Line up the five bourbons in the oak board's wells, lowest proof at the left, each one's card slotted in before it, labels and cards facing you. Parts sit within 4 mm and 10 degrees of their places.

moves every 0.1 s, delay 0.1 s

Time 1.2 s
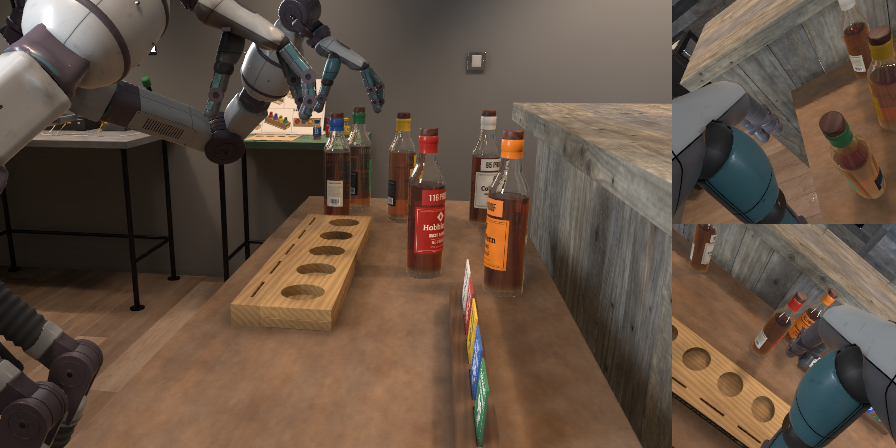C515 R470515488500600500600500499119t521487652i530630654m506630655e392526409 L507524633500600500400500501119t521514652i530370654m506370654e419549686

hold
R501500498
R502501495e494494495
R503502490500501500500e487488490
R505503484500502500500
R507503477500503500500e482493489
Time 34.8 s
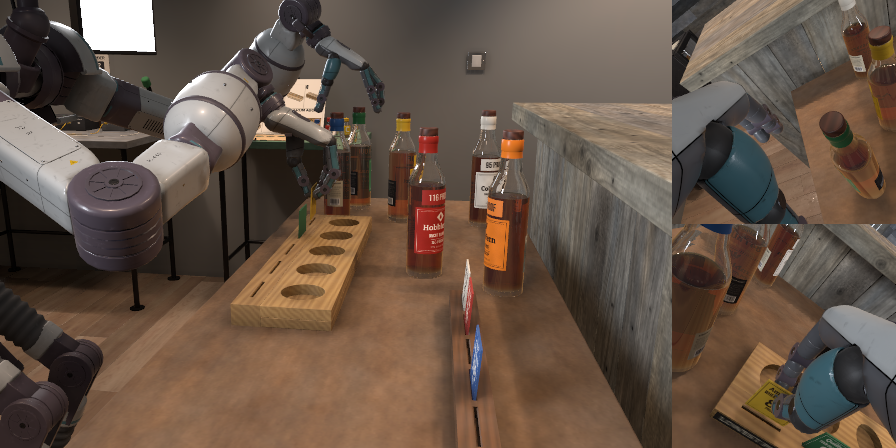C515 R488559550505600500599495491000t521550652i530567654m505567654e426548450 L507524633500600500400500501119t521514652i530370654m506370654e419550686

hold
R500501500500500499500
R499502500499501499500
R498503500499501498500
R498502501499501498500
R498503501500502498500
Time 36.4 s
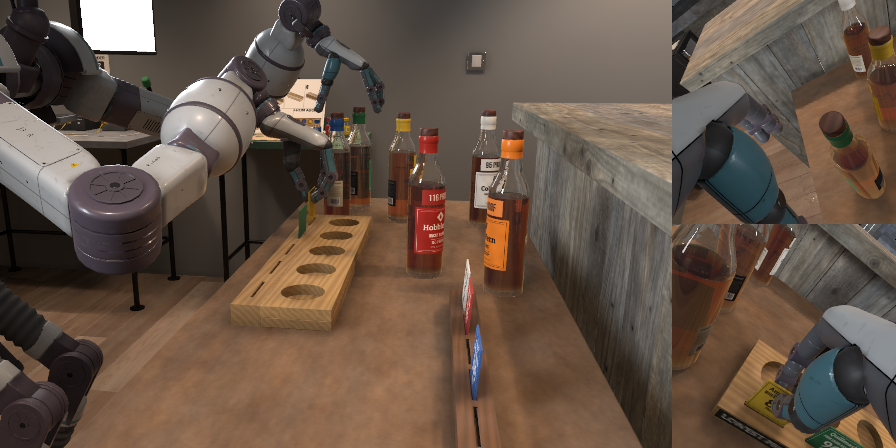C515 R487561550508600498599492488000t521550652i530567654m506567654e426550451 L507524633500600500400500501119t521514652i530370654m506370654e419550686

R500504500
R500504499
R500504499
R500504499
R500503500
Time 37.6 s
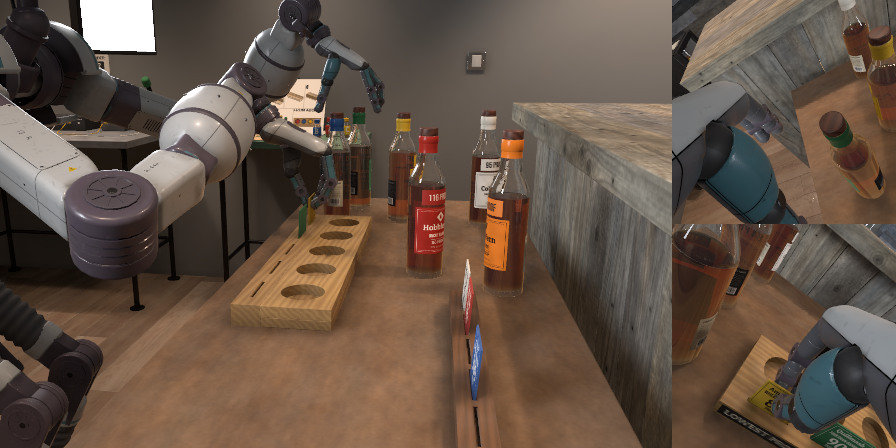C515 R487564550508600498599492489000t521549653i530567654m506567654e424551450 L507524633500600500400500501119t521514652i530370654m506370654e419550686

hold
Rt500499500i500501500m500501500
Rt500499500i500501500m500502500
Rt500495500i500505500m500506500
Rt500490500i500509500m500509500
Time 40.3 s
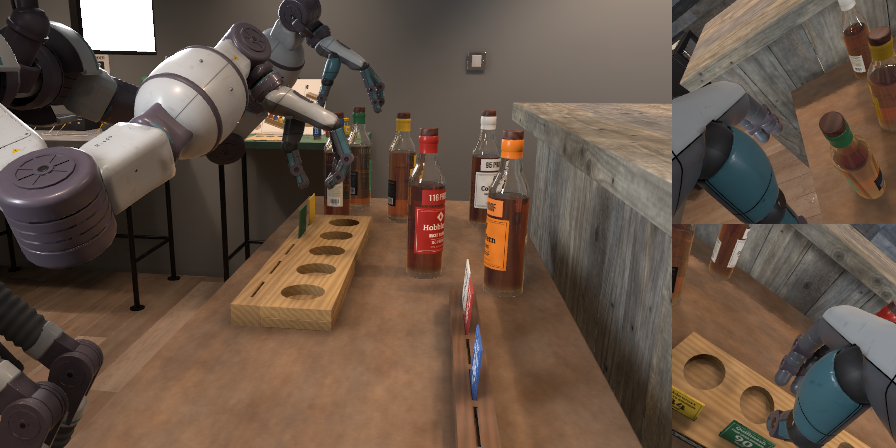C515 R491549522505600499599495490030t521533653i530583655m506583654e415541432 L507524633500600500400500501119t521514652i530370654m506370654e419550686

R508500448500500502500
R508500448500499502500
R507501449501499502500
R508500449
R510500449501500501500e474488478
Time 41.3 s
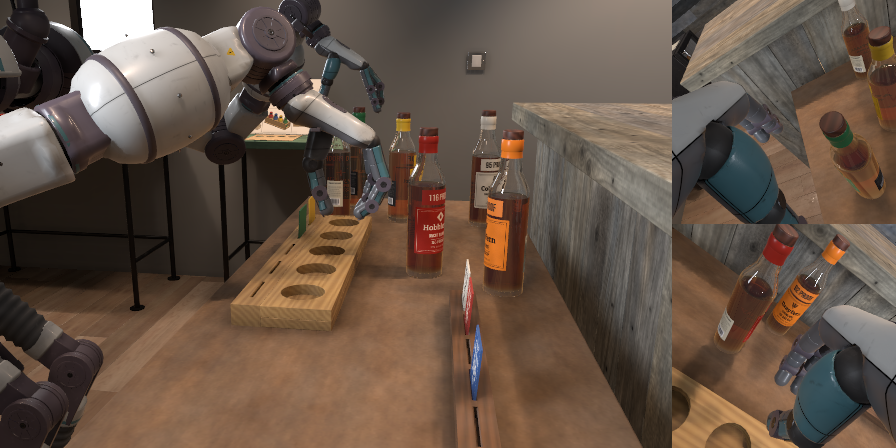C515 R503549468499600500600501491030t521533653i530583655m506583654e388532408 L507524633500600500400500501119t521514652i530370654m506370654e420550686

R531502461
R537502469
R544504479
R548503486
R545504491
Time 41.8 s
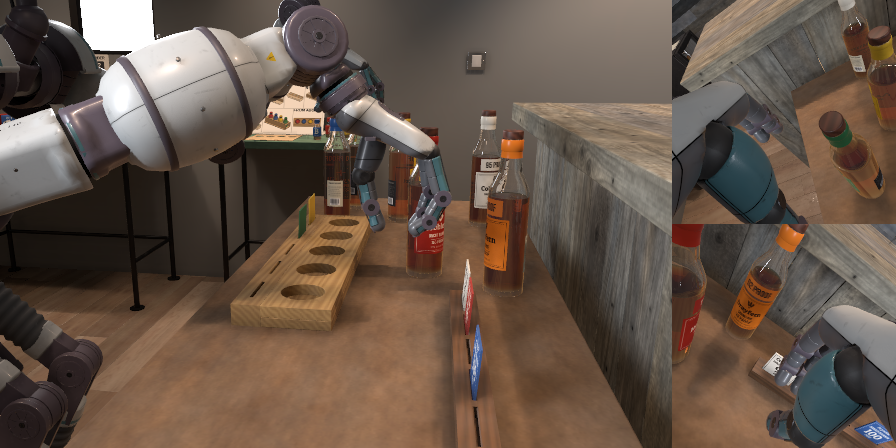C515 R522550450499600501600501491030t521533653i530583655m506583654e393532411 L507524633500600500400500501119t521514652i530370654m506370654e419549686

R539504492e527498519
R531508494
R525512495
R519515498
R514513499
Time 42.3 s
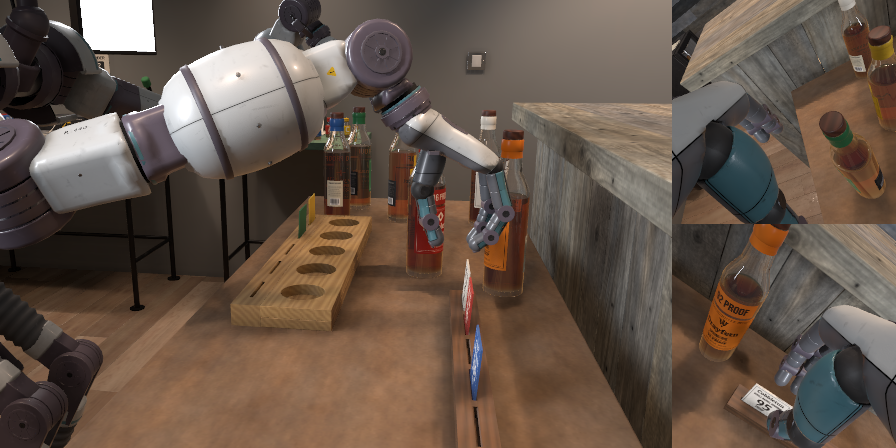C515 R540554446499600501600501491030t521533653i530583655m506583654e407532421 L507524633500600500400500501119t521514652i530370654m506370654e419549686

R509510500
R505507500
R502504500
hold
hold
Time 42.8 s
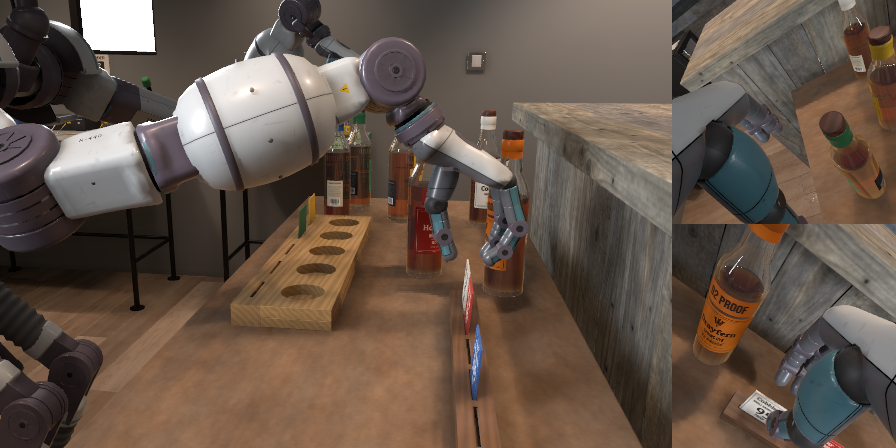C515 R544559446500600500600500491030t521533653i530583655m506583654e410534424 L507524633500600500400500501119t521514652i530370654m506370654e419549686

hold
R500502500t500501500
R500504500t500502500i500499500m500499500
R501508500m500501500
R501511500t501506499i500497499m500499500
R501512500t500502500i500498500m500498500
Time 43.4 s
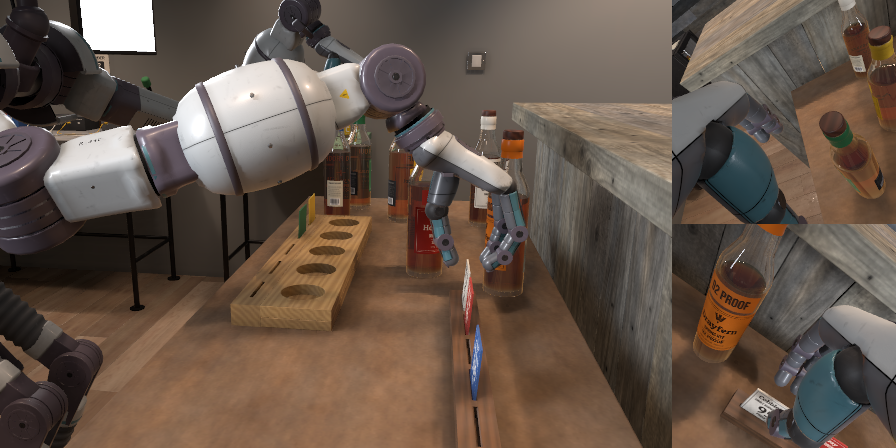C515 R544562446500600500600500491027t521535653i530582654m506583654e409535424 L507524633500600500400500501119t521514652i530370654m506370654e419549686

R500511500i500499500m500500501
R499509501t500503500i500497500m500499500
R499507500t500500501i500499500m500498500
R500504500t500501500i500499500m500498500
Rt500506498i500496499m500497499
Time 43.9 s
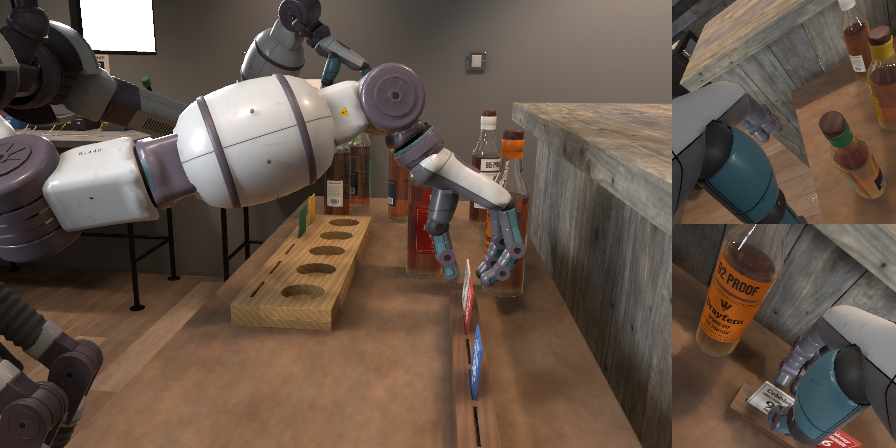C515 R544566446500600500600500491022t522538653i530579654m506581654e409537424 L507524633500600500400500501119t521514652i530370654m506370654e419549686

Rt500499500i500501500m500501500
Rt500503500i500499500m500499500
Rt500497501i500502501
Rt500502501i500497501m500496501
Rt500503500i500496500m500496500
Rt500504500i500495500m500495500
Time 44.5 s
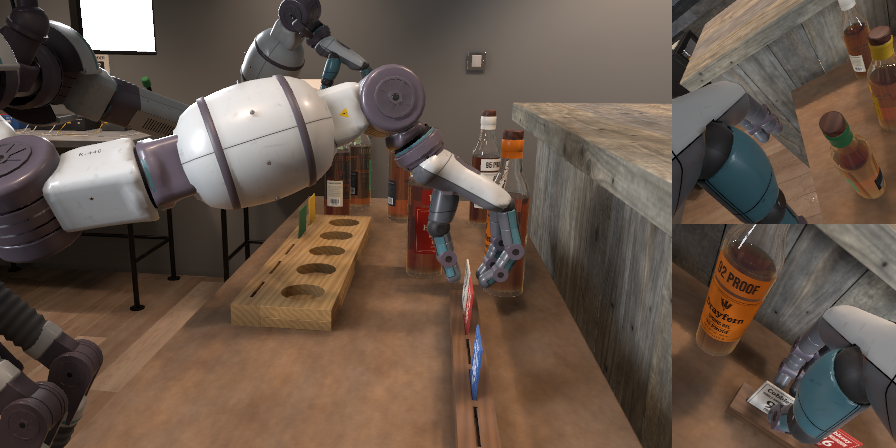C515 R544566446500600500600500491018t521540653i530578655m506578655e409537424 L507524633500600500400500501119t521514652i530370654m506370654e419549686

Rt500505500i500494500m500494500
hold
Rt500504500i500494500m500495500
Rt500504500i500494500m500494500
Rt500504500i500494500m500494500
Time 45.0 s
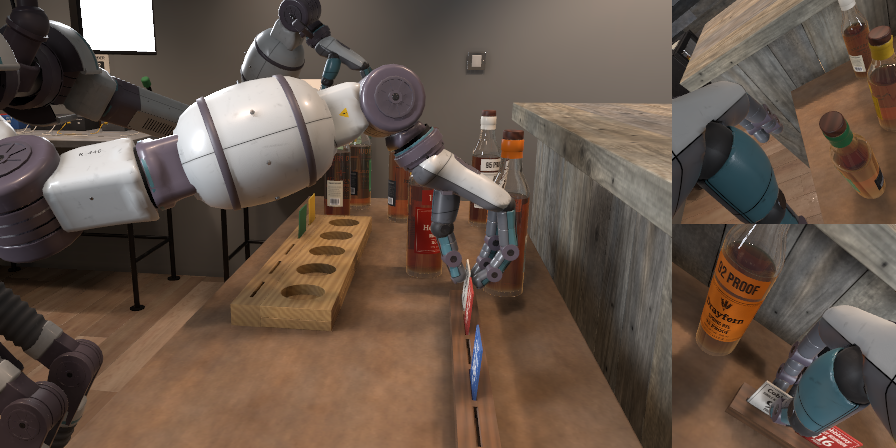C515 R544566446500600500600500491004t522546653i530570655m506571655e409537424 L507524633500600500400500501119t521514652i530370654m506370654e419549686

Rt500504500m500495500
Rt500504498i500496498m500500499
Rt501510496i499493497m500499498
Rt501514495i499491496m500498498
Rm500497498
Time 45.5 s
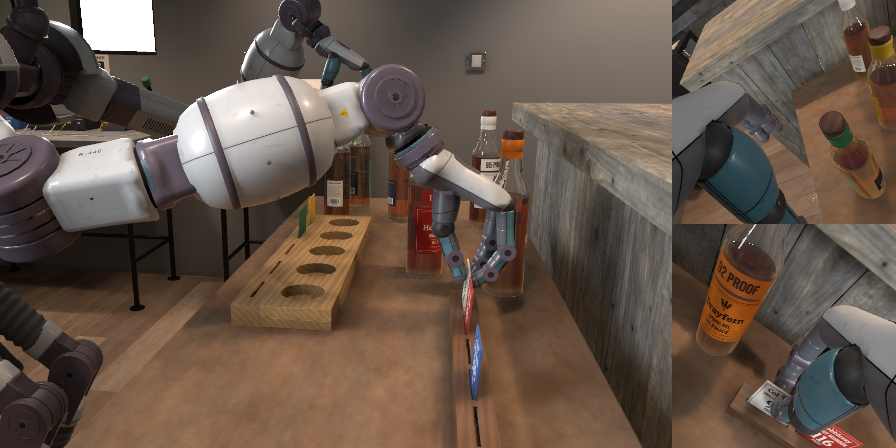C515 R544566446500600500600500491000t522548653i530566655m506566654e409537424 L507524633500600500400500501119t521514652i530370654m506370654e419549686

Ri500490496
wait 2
R500498500
R500495500
R501492500
R501491500
R500493500
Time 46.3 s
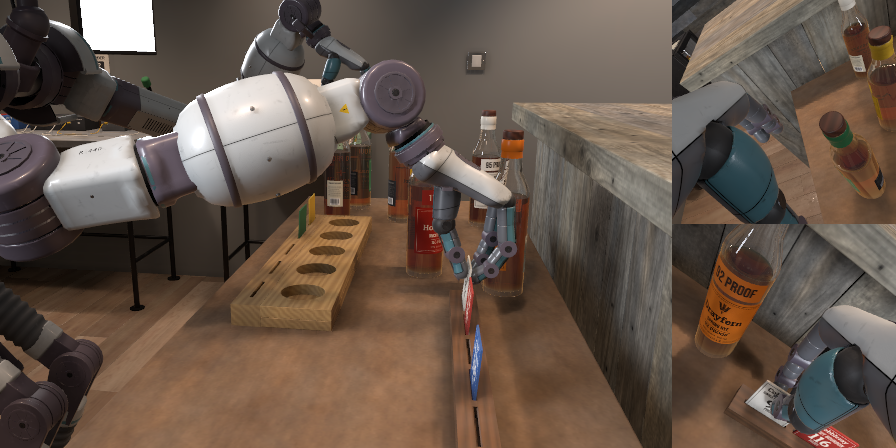C515 R544564446500600500600500491000t522549653i530566655m506566653e409536424 L507524633500600500400500501119t521514652i530370654m506370654e419549686

R500495500
R500494500
R500492500
R500488500
R498484500
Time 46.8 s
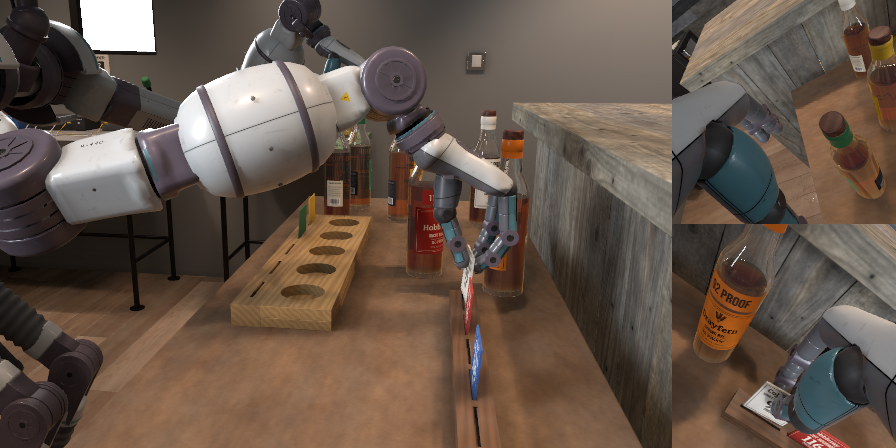C515 R544561446500600500600500491000t522549653i530566654m506567654e410535424 L507524633500600500400500501119t521514652i530370654m506370654e419549686

R491481501e496490493
R484481503
R475481504
R467484506
R460490510500500499500
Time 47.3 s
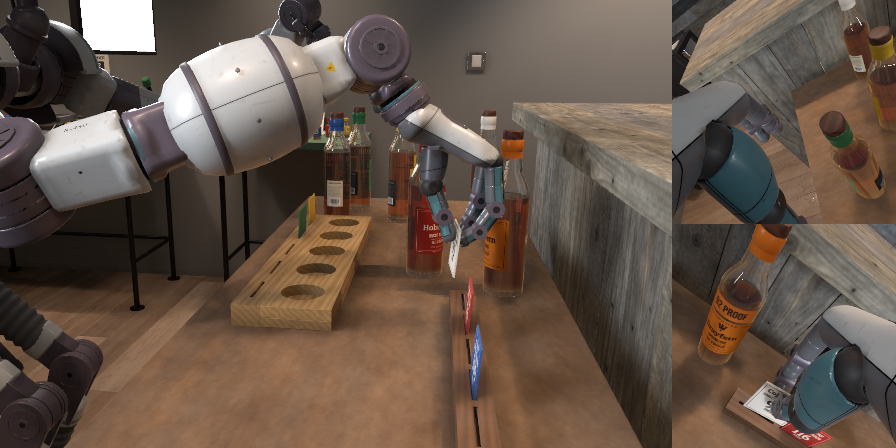C515 R536550447501600500600499491000t522549653i530566654m506567654e403531418 L507524633500600500400500501119t521514652i530370654m506370654e419549686

R454496514500500498500
R452498516500500497500e461498474
R452500517500501497500
R454501522
R458503529501500500500
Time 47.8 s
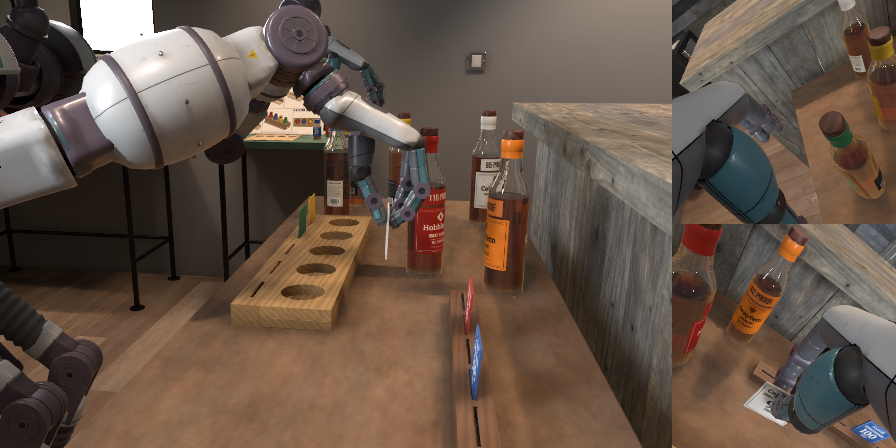C515 R514548454506600499599494490000t522549653i530566654m506567654e387531408 L507524633500600500400500501119t521514652i530370654m506370654e419549686

R466504535501500500500
R471505539
R474504542e505503503
R474503543
R474502542
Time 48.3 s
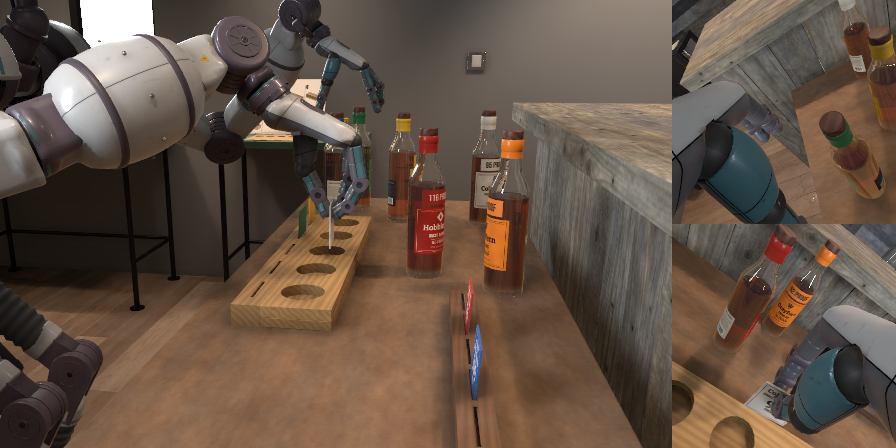C515 R496550473508600499599492489000t522549653i530566654m506567654e381532405 L507524633500600500400500501119t521514652i530370654m506370654e419549686

R474502540
R477503537
R480504534
R484507529e512506508
R487511524
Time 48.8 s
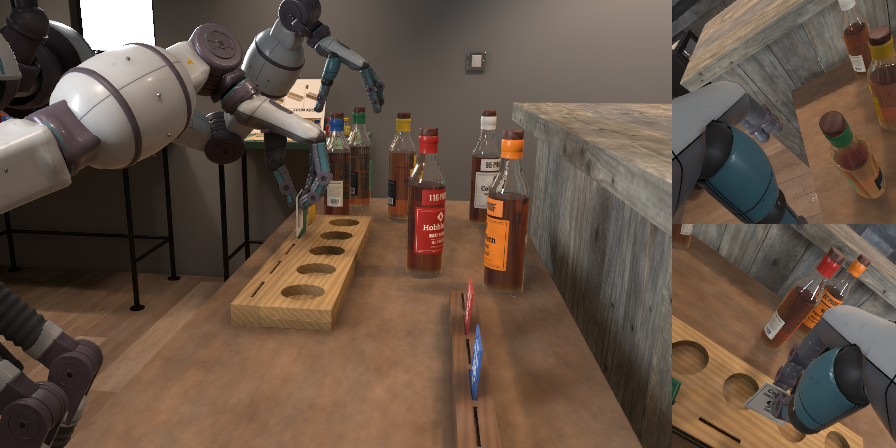C515 R484551494507600499599493489000t521549653i530566654m506567654e387536409 L507524633500600500400500501119t521514652i530370654m506370654e419549686

R492514516
R495516511
R498513505
R499509501t502512496m500495498
R500504499
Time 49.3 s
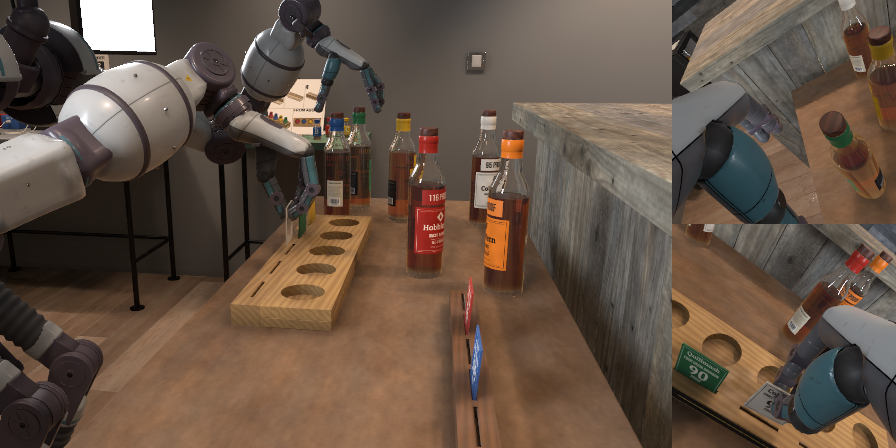C515 R479558502507600499599493490000t521549653i530566654m506567654e390540412 L507524633500600500400500501119t521514652i530370654m506370654e419550686

hold
R500500500
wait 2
R500501500499501500500
R500502500499502499500
R500502501499503499500
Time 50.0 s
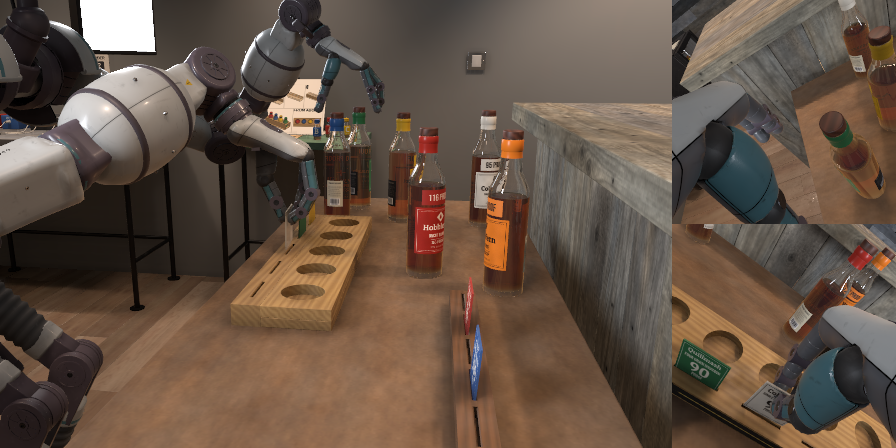C515 R479559502507600499599493489000t522549653i530566654m505566654e389540412 L507524633500600500400500501119t521514652i530370654m506370654e419550686

R500502500499503500500
R501502500499503500500
R501502500499503499500
hold
hold
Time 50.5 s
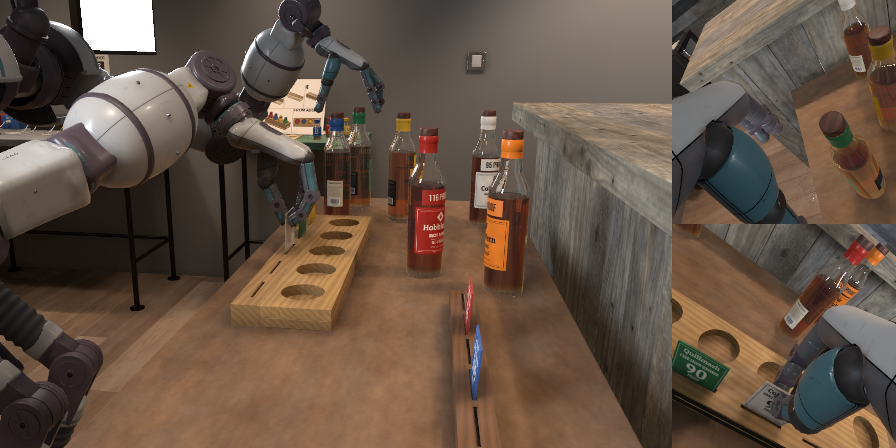C515 R480560502508600497598492484000t522549653i530566654m505566654e391542413 L507524633500600500400500501119t521514652i530370654m506370654e419550686

hold
R499501501
R499503501
R500504500
R501504500
R500504500
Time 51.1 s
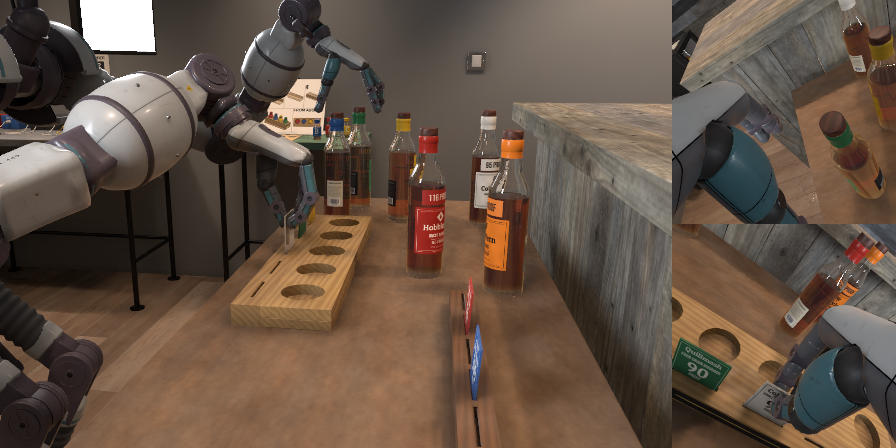C515 R480561502508600497598491483000t522549653i530566654m505566654e391542413 L507524633500600500400500501119t521514652i530370654m506370654e419550686

R500504501
R500504500
R500504500
R500504500
R500503500
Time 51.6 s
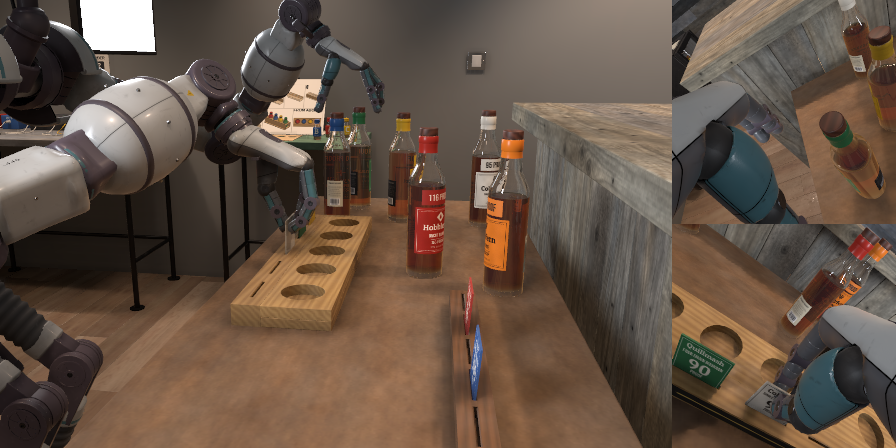C515 R480563502508600497598491483000t522549653i530566654m505566654e390543413 L507524633500600500400500501119t521514652i530370654m506370654e419550686

hold
hold
hold
Rt501506498i499496498m500498499
Rt501500500i500499500m500499500
Rt500499500i500501500m500501500
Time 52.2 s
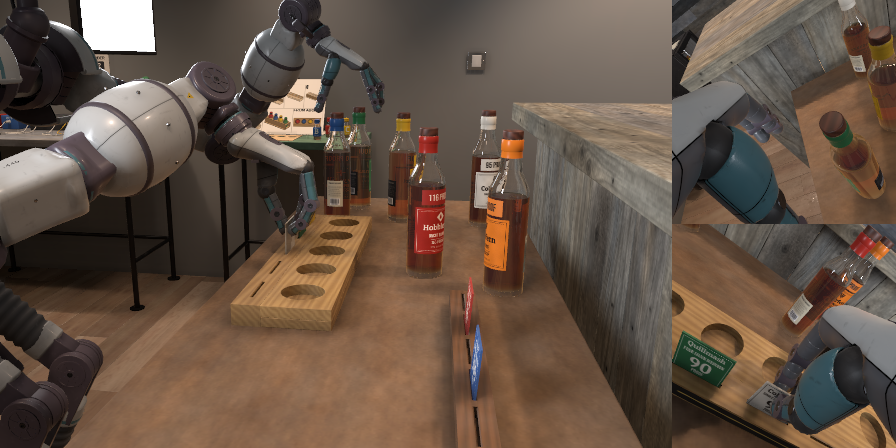C515 R480564502508600497598491483000t522548653i530566654m505567654e390543413 L507524633500600500400500501119t521514652i530370654m506370654e419550686

hold
Rt500499500i500501500m500502500
Ri500501500
Rt500495500i500506500m500505500
Rt500491500i500510500m500509500
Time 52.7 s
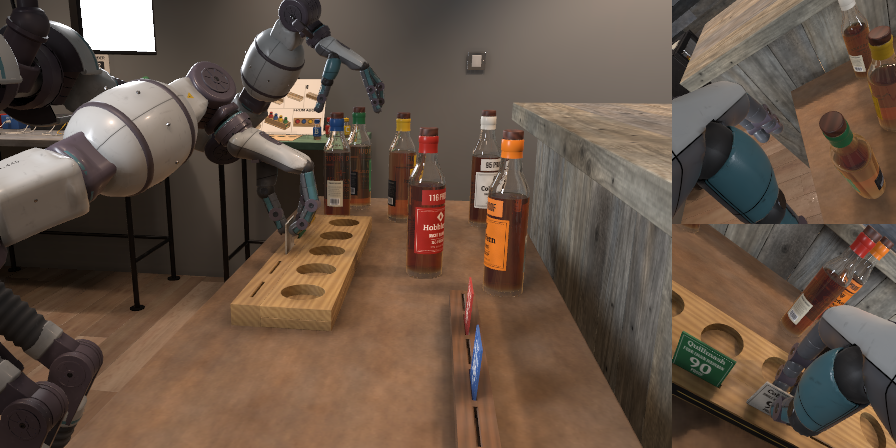C515 R480564502508600497598491483002t522546653i530568655m505569654e390543413 L507524633500600500400500501119t521514652i530370654m506370654e419550686

Rt500489500i500512500m500511500
Rt500490500i500511500m500511500
hold
hold
hold
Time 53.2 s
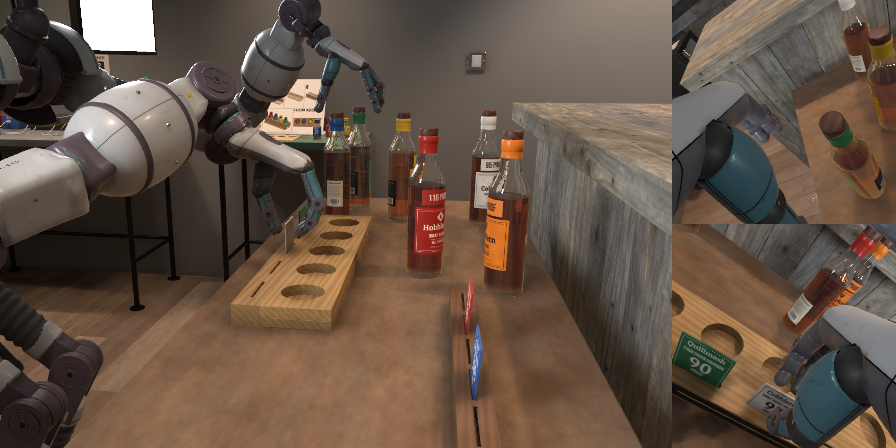C515 R480564502508600497598491483029t521533653i530583655m505583654e390543413 L507524633500600500400500501119t521514652i530370654m506370654e419550686

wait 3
R499498500
R499495500
R500491500
R501487500
R500483500
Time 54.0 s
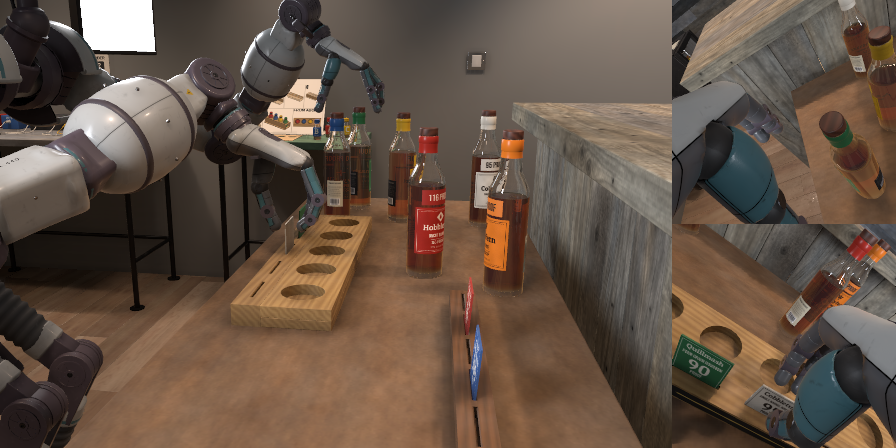C515 R480562502508600497598491483030t521533653i530583655m505583654e391543413 L507524633500600500400500501119t521514652i530370654m506370654e419550686

R500480500e506490500
R501477497
R503477492
R508484481501500501500
R513493471
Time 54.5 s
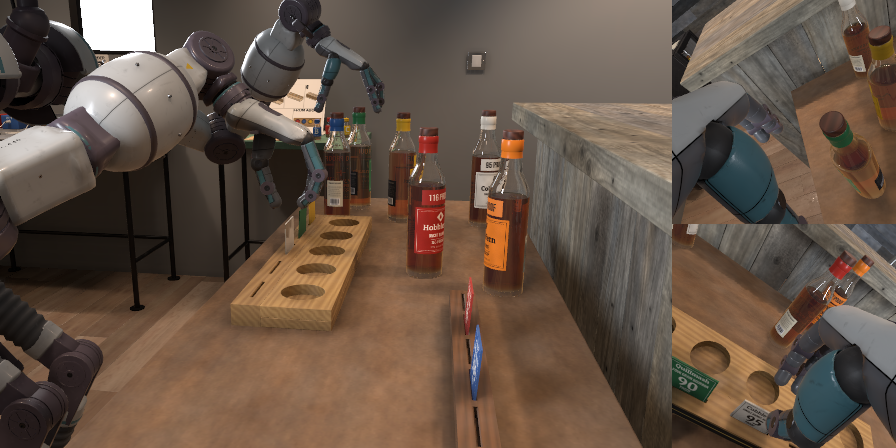C515 R480551500508600497598491483030t521533653i530583655m505583654e393538413 L507524633500600500400500501119t521514652i530370654m506370654e419549686

R517498463500499501500
R519500459500499501500
R520500457e479488486
R522499456501499500500
R522499455
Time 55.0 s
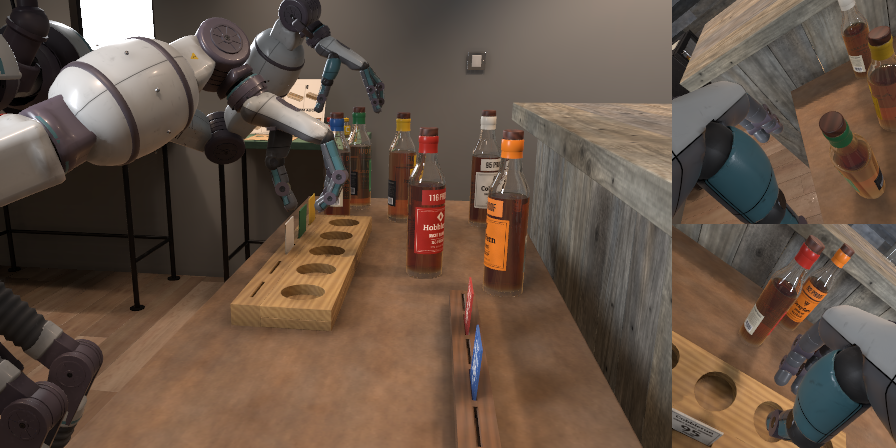C515 R489550481506600497599494484030t521533653i530583655m505583654e384533406 L507524633500600500400500501119t521514652i530370654m506370654e419549686

R521502455500499501500
R521502454
R522502454500499500500
R522500454501499500500e494493495
R522499454
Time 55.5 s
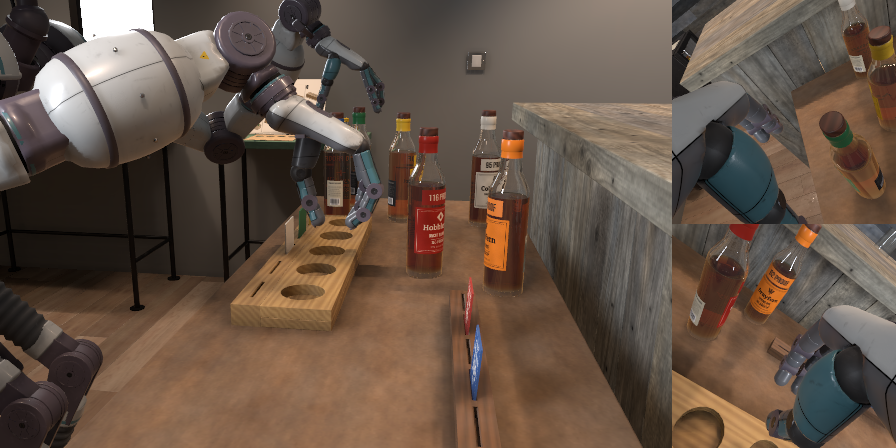C515 R500550457504600498599496486030t521533653i530583655m505583654e378530403 L507524633500600500400500501119t521514652i530370654m506370654e419549686

R521499454500499500500
R520499453
R520499453500499500500
R520499454
R521499455500500501500e511497504
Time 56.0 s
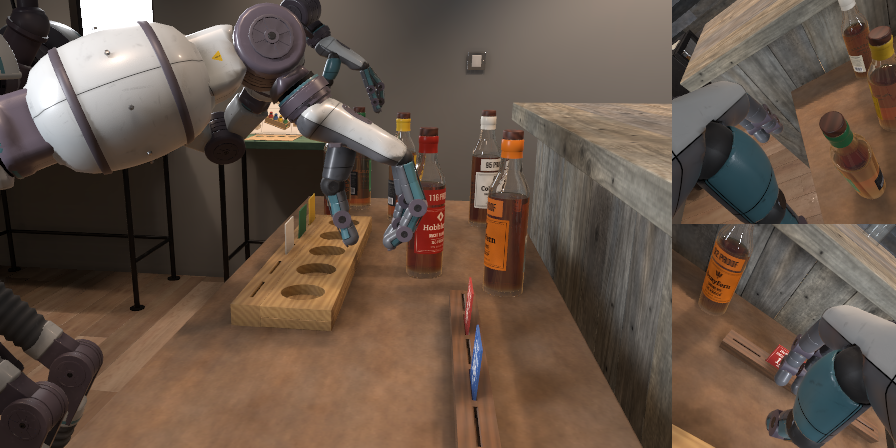C515 R511549432503600499599497489030t521533653i530583655m505583654e378528402 L507524633500600500400500501119t521514652i530370654m506370654e419550686

R521500456500500501500
R522499456500499500500
R522500455499499500500
R521501456
R519501459499500500500
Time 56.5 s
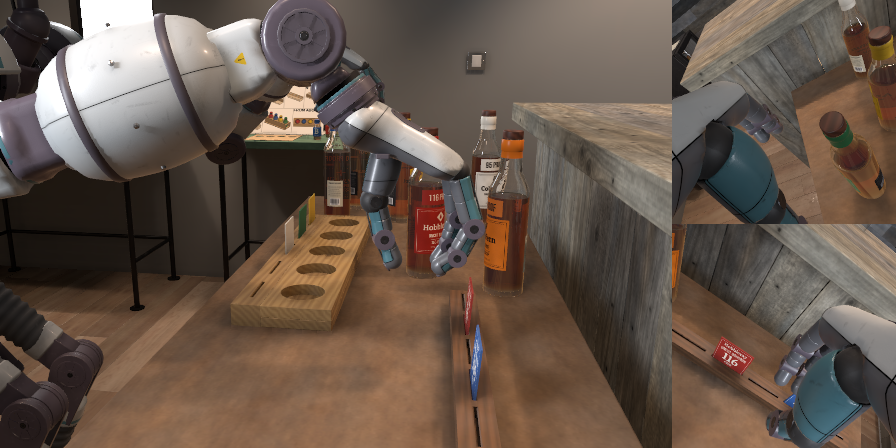C515 R522549408501600500600499490030t521533653i530583655m505583654e387527406 L507524633500600500400500501119t521514652i530370654m506370654e420550686

R520505466500500500500
R520510474
R518518484499500500500
R515522492498500500500t500502500i500498500m501499500e512501509
R509523498t500503500i499499500m501500500
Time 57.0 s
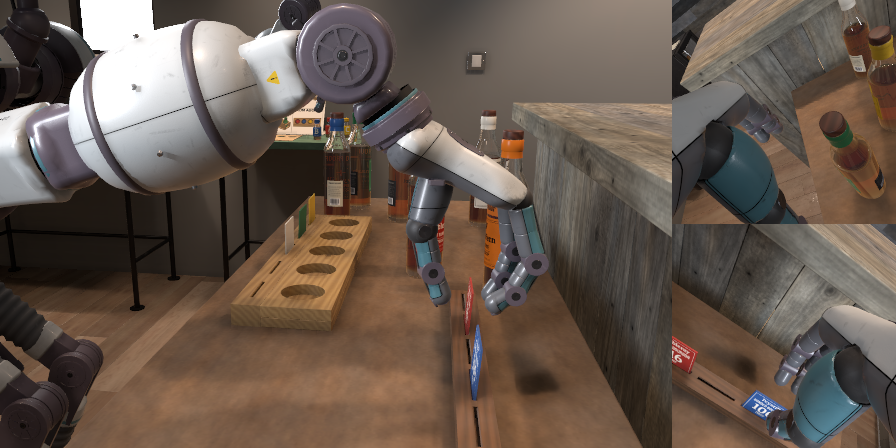C515 R532554391500600502600500491030t521533653i530583655m505583654e399526413 L507524633500600500400500501119t521514652i530370654m506370654e420550686

R504520500t500507499i499496499m500499500
R502518500t500501500i500498500m500498500
R501515500t500501500i500498500m499500500
R501510501t500504499i500497500m500499500
R500507501t500499500i500500501m500499500
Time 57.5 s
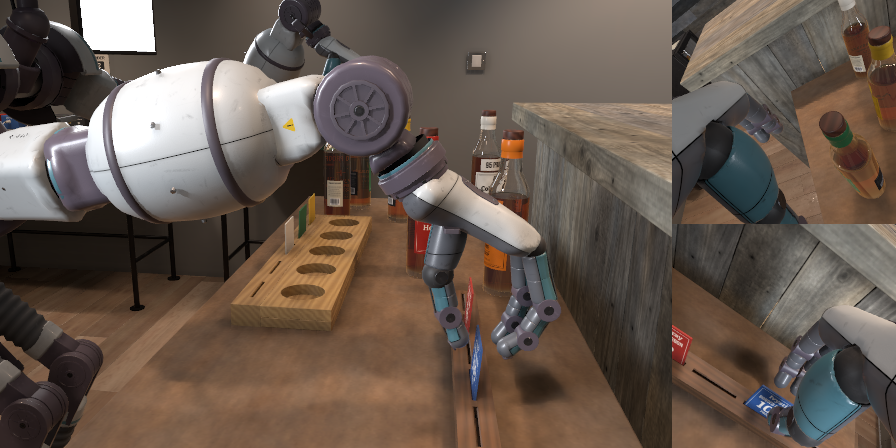C515 R535564390500600500600500491024t521537653i530580654m506582654e400529415 L507524633500600500400500501119t521514652i530370654m506370654e419550686

Rt500503499i500498499
Rt500497501i500502500
hold
Rt500500501i500497501m500498501
Rt500504500i500496500m500496500
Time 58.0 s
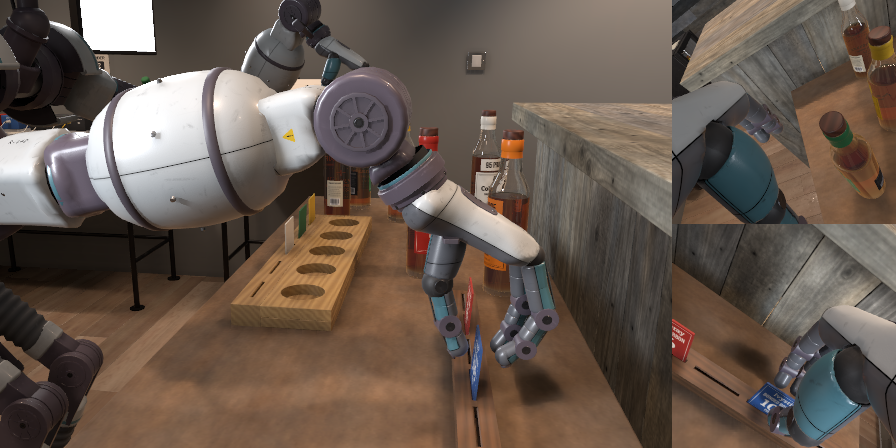C515 R535566391500600500600500491024t521536653i530580654m506581654e400530415 L507524633500600500400500501119t521514652i530370654m506370654e419550686

Rt500505500i500495500m500496500
Rt500505500i500494500m500495500
Rt500504500m500495500
Rt500504500i500494500m500495500
Rt500504500i500494500m500495500
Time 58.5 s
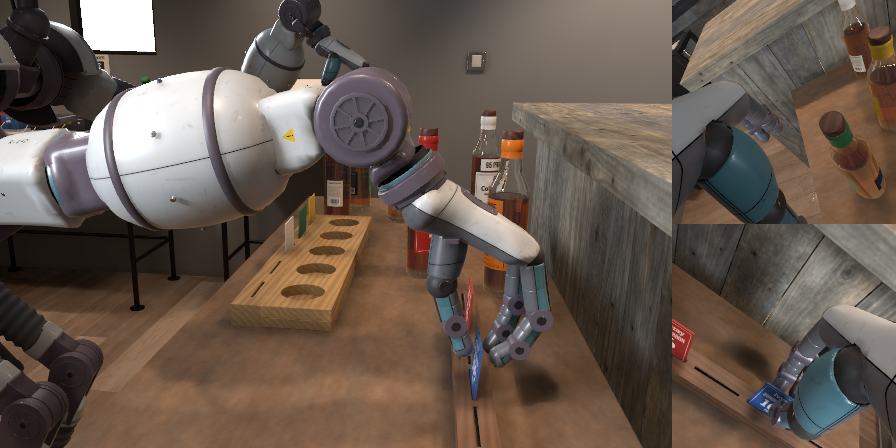C515 R535566391500600500600500491010t522543653i530572655m506574654e400530415 L507524633500600500400500501119t521514652i530370654m506370654e419550686

Rt500504500i500494500m500495500
Rt500504500i500495500m500495500
Rt500504500m500495500
Rt500502500i500496499m500499500
Rt500507497i500493497m500499499
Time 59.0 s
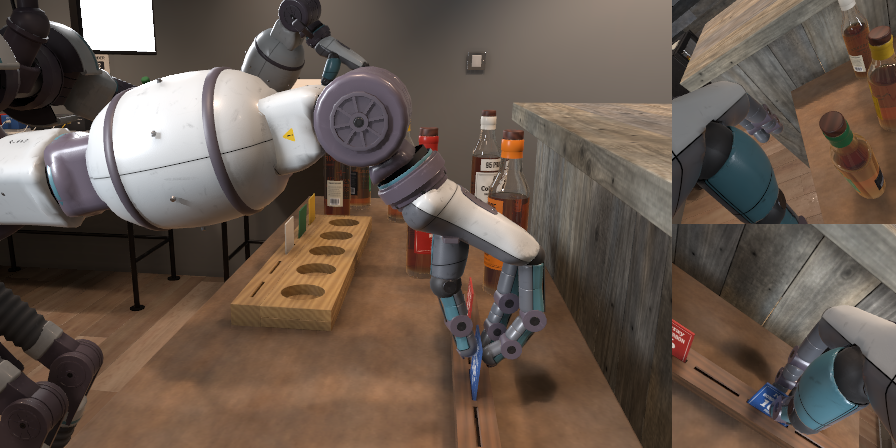C515 R535566391500600500600500491000t522547654i530567656m506567655e400530415 L507524633500600500400500501119t521514652i530370654m506370654e419550686

Rt501512495i500490496m500499498
Rt501514495i499490496m500497498
Ri499489496
R500499500
R500497500t501513496
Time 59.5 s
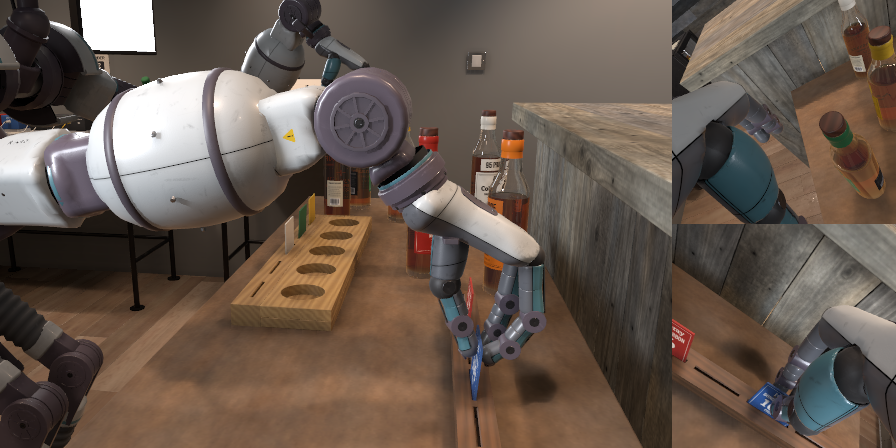C515 R535566391500600500600500491000t522548653i530565655m506566653e400530415 L507524633500600500400500501119t521514652i530370654m506370654e419550686

R500494500
R500492500
R500492500
R500493500
R500494500
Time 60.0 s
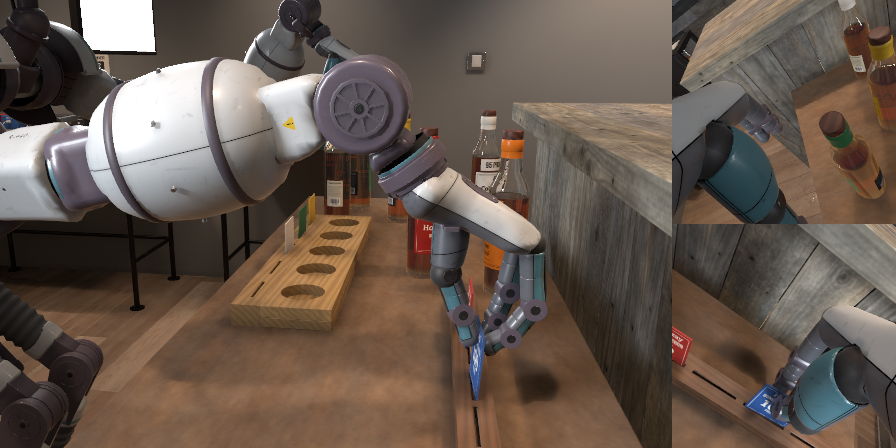C515 R535563391500600500600500491000t521548653i530565655m506566653e400529415 L507524633500600500400500501119t521514652i530370654m506370654e419550686

R501493499
R500489499
R499485501
R493481502
R486480502
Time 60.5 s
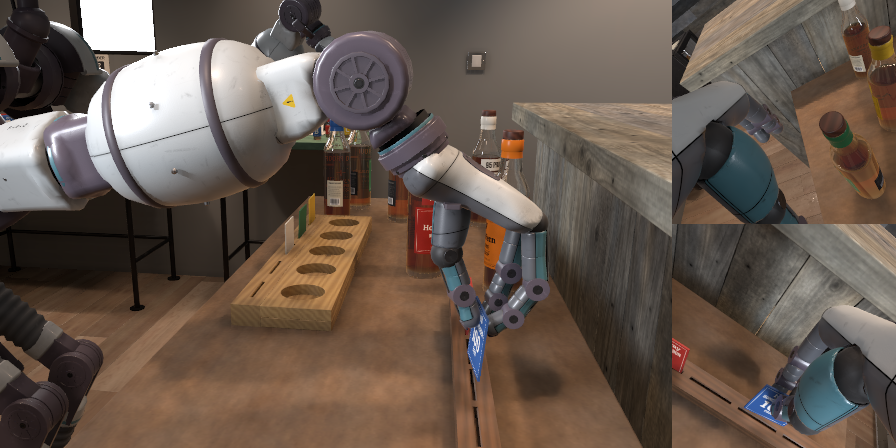C515 R535557391500600500600500491000t521548653i530565655m506567654e401527415 L507524633500600500400500501119t521514652i530370654m506370654e419550686

R478481505
R471484511
R469488522e465498480
R470496535501500500500
R473501544501500499500
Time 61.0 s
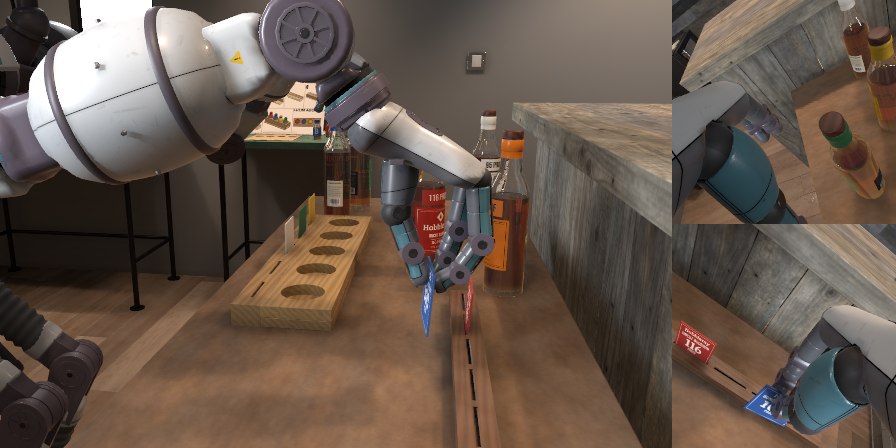C515 R521548398501600499600499490000t521548653i530564655m506567654e388526407 L507523633500600500400500501119t521514652i530370654m506370654e419550686

R474503547
R474502546501500500500m501496498
R474503545500500500500
R473503545500500499500e479494491
R473503546501501499500
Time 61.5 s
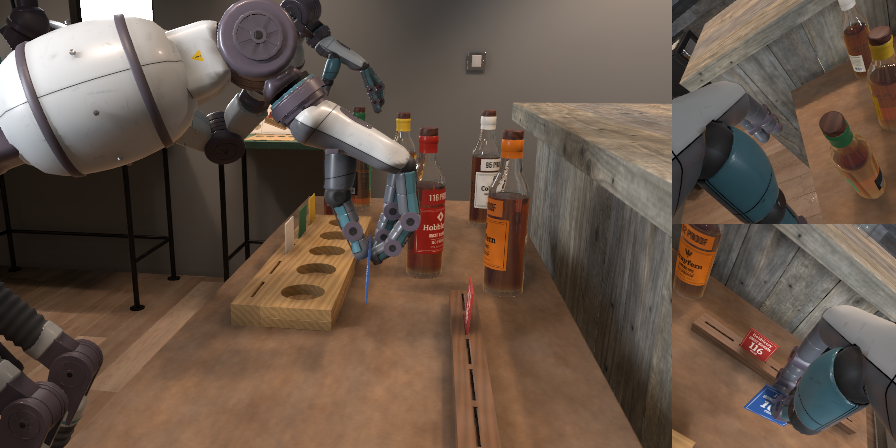C515 R508550422503600498599497490000t521548653i530564655m506566653e373526400 L507524633500600500400500501119t521514652i530370654m506370654e419549686

R473502546
R473502547501500500500
R473501547
R472501546501500500500
R473502546500500499500e497498498
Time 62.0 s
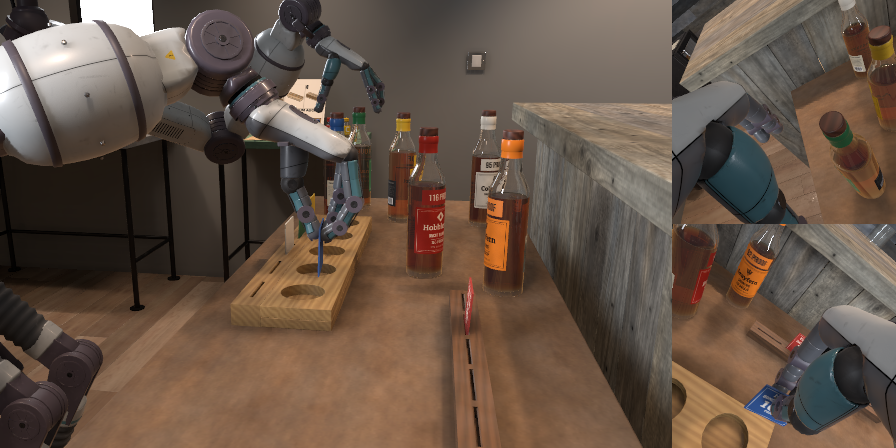C515 R493550447505600498599495489000t521548653i530564655m506566653e366524397 L507524633500600500400500501119t521514652i530370654m506370654e419549686

R474503546500501499500
R476503544
R478502539501500500500
R480504534
R483508529500500500500t503513496i500491496
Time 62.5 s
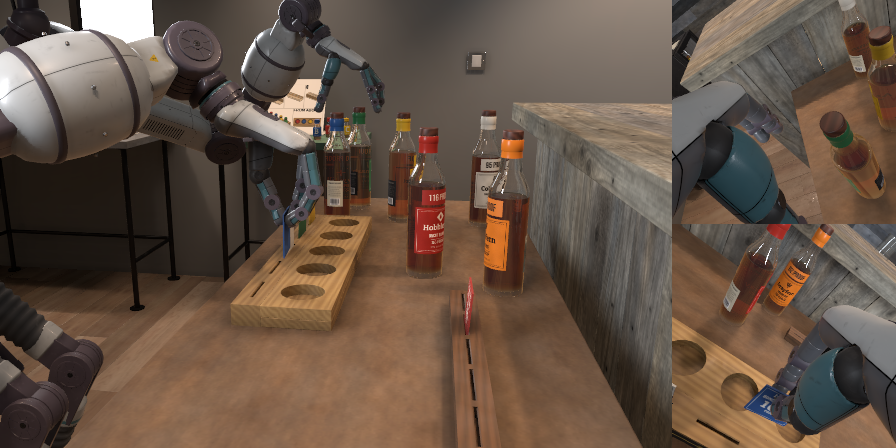C515 R480552469507600498599492488000t521548653i530564655m506566653e366525397 L507524633500600500400500501119t521514652i530370654m506370654e420550686

R488512522
R494514514
R498513508
R500511503
R500507500
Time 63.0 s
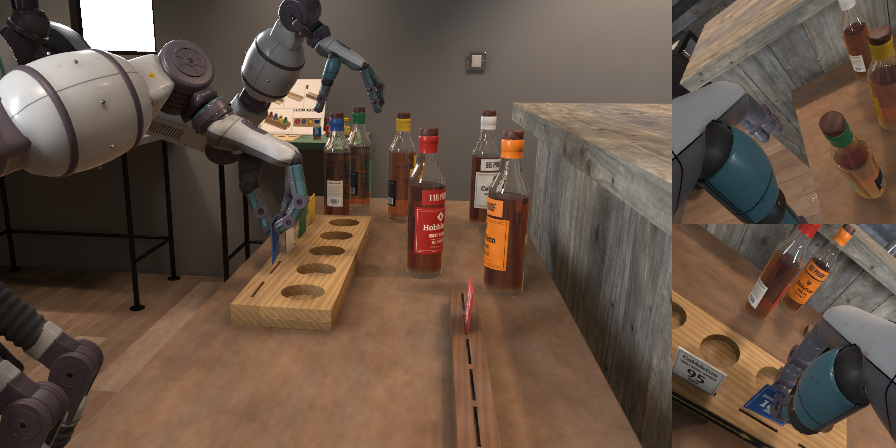C515 R476558478507600498599493488000t522548653i531565655m506567653e368529399 L507524633500600500400500501119t521514652i530370654m506370654e420550686

hold
hold
hold
R500500500500501500500
R500501500500502500500
R500501500500503500500
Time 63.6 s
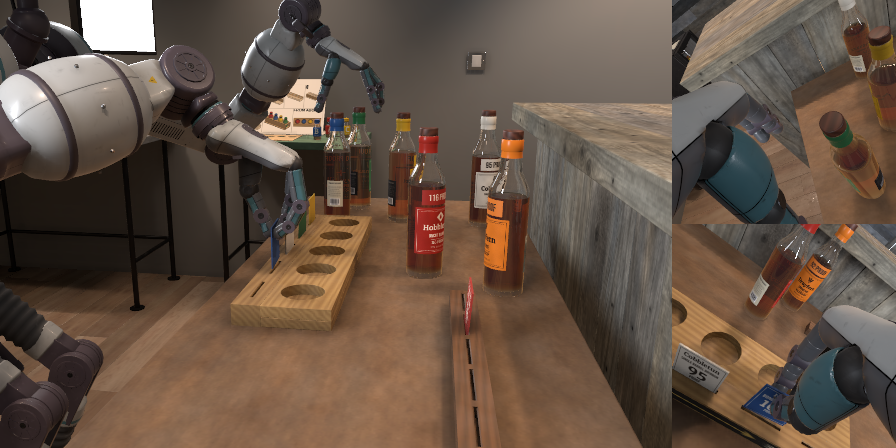C515 R476559478507600498599493487000t522548653i531565655m506567653e368529399 L507524633500600500400500501119t521514652i530370654m506370654e419550686

R500501500500503500500
R500501500499503500500
R500501500499503500500
R500501500500503500500
R500502500500503500500
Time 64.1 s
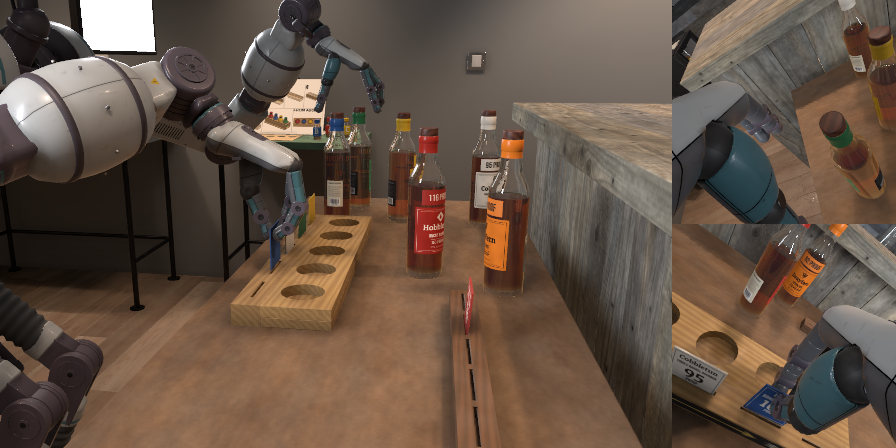C515 R476560478507600497598492481000t522548653i531565655m506567653e370531400 L507524633500600500400500501119t521514652i530370654m506370654e419550686

hold
hold
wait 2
R499501500
R499503500t503513496i499491497m500495498
R500505500
